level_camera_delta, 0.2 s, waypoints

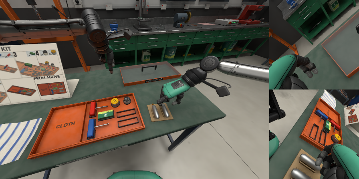R 156 349 254, 0 100 1, -99 0 -14, 21, tips 16 22 106, 17 71 108, 6 44 74, -10 40 66, -22 39 59. L -121 243 418, -1 100 0, 17 0 -99, 50, tips 15 -15 124, 24 -79 125, 6 -79 125, -10 -41 66, -21 -39 60. Base. Head 0 34. Camera 1264, 0 69 72, 100 0 0

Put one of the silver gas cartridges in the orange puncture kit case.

R500500500500500500496t500503499i500497499m500500500r500501500l500500500 L500500500500500500499t500500500i500500500m500500500r500500500l500500500 E500499
